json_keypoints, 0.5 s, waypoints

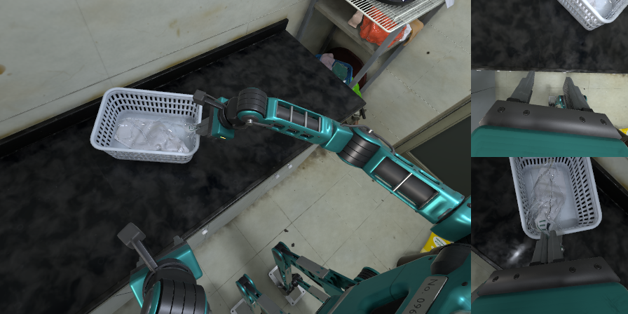R 648 16 170, 47 26 -84, 74 -64 21, 5. L 427 268 238, 42 -6 -91, -14 -99 0, 58. Camera 356 242 756, 26 -38 -89, -62 -77 15
{"right": {"points": [592.3, -15.8, 271.2, 639.0, 23.8, 167.3, 657.5, 7.6, 172.5]}, "left": {"points": [376.9, 274.8, 346.3, 421.6, 229.1, 237.6, 432.6, 306.2, 237.6]}}

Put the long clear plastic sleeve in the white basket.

{"right": {"points": [589.7, -20.2, 266.9, 635.9, 17.3, 162.2, 650.7, 4.4, 166.0]}}
